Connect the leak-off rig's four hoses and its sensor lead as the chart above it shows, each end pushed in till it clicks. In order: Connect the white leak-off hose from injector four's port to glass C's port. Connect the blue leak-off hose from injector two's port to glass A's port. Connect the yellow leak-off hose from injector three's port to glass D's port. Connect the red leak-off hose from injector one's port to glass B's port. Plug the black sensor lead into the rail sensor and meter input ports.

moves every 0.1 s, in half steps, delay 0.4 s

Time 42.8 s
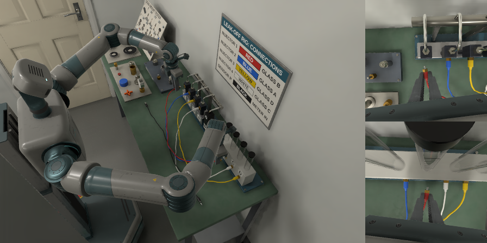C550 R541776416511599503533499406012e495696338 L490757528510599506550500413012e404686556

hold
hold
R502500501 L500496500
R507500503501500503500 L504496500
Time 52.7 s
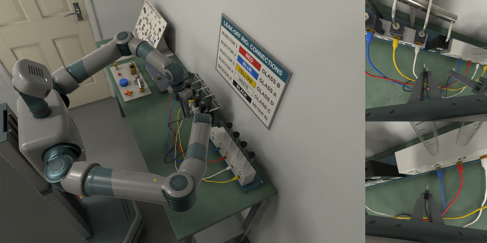C550 R522771439504596528510528404012e495697339 L506752468523596485567473430012e426686533

hold
R501500503
L497498501501502498500
L497498501
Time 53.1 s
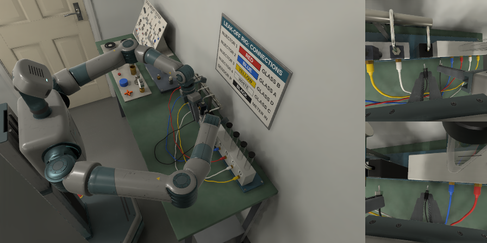C550 R527775445498594534531533411012e497703344 L517756465524594477547468418012e430694529

hold
hold
R501500503498500499500 L501498503
R507500505 L503496503
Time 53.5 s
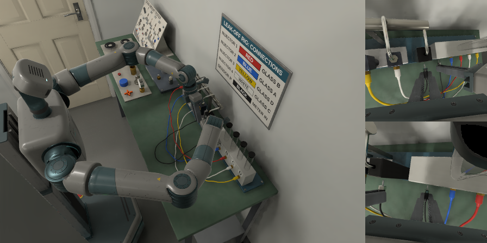C550 R529776447496593536539535415012e497705344 L520758466524593474539466415012e431697529

R510500506 L509496506
R514500508 L513496510
R515498510 L515498510
R517498511 L517498511
R523500513 L523498513
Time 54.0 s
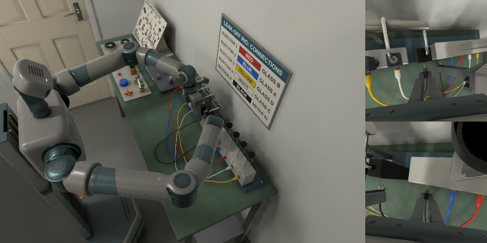C550 R529776447496593536539534415012e497705345 L520758466524593474539466414012e431697529

R523500513 L523500511
R523500513 L522500511
R525500514 L523500511
L522500511
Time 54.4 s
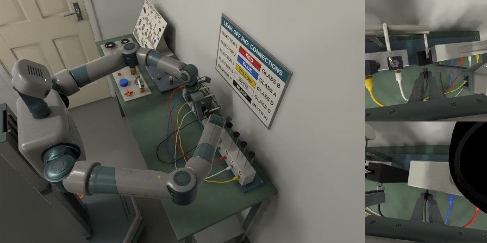C550 R531776448496594535539534414012e497705348 L522757467524594474539466414012e432697527

L518500509500498496500
hold
hold
R510500506 L509500506
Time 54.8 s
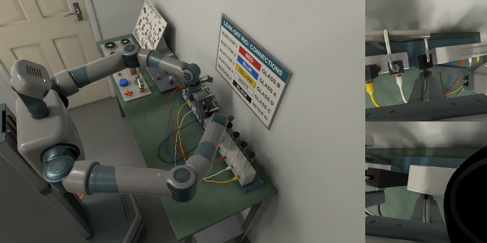C550 R533776449495594534539534414012e498706351 L524757468523594474539467414012e434698525

R503500503502502494517 L501500503500498494517
R501500503 L499500502
hold
hold
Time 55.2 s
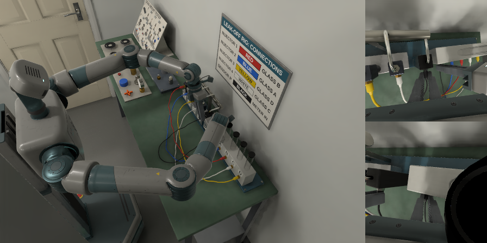C550 R533776449494594534539534414012e498706352 L524757468522594474539467414012e434698524

R489486496 L486486497
R486468486 L478472500
R482448474 L469456507e488470515
R472424452498500499500e491456453 L447436514502500501500e473456530
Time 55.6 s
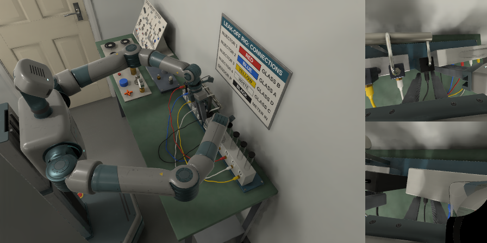C550 R535778450496594535539534414029e498706351 L526758469524593474540466415029e433698526

R460406433496500499520e483444435 L425420520504500501520e462444543
R450400415491500494500 L402420524509500504500
R445402405488500493532 L392426528513500505521
R448412408484500492500 L395438527517500507500
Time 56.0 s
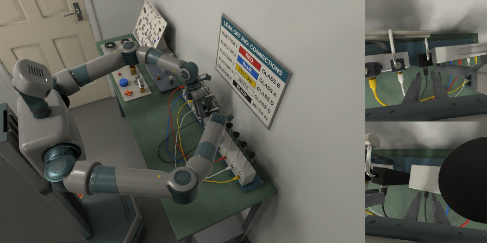C550 R533772447497594535539534414029e497704347 L522754469525593474539466415029e431695528

R456424416484500492520 L404450526519500507520
R465440432484500492500 L421462520519500507500
R474454447484500492500 L440472517517500507500
R483472467 L461482511511500504500
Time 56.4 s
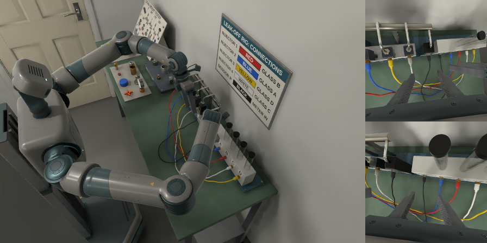C550 R525756433500595531540529413070e494694335 L507741473524595479540471413070e423685536

hold
hold
L495498502
hold
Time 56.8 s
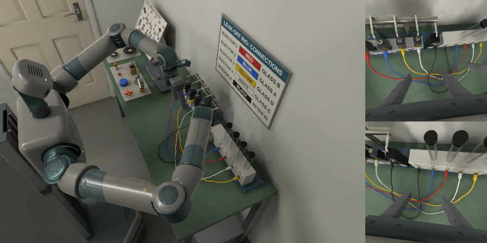C550 R520747422505597523541519411090e490687326 L495735476521597489541481411090e418677540

R496496500
hold
hold
R495496502 L496496500
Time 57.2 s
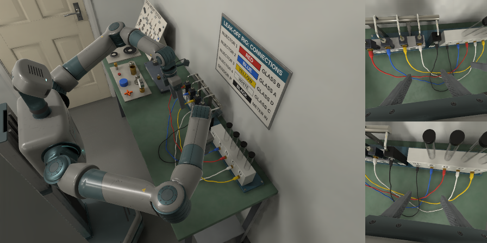C550 R520746421506598521541517410090e489686325 L494735476520597490541483410090e417676540

hold
hold
hold
R496498500
hold
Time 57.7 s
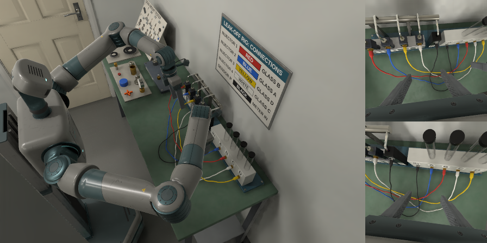C550 R519746421506598521541517410090e489686325 L494734476520597490541483410090e417676540

hold
hold
hold
hold
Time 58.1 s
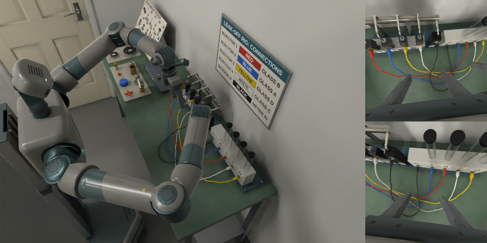C550 R519746421506598521541517411090e489685325 L494734476520597490541483410090e417675540

hold
hold
hold
hold
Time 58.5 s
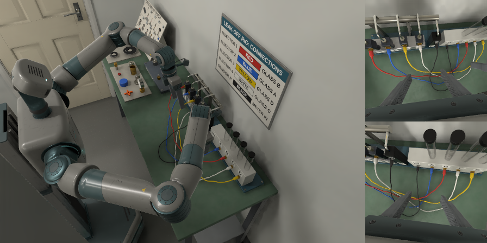C550 R519746421506598521541517411090e489685325 L494734476520597490541483410090e417675540

done
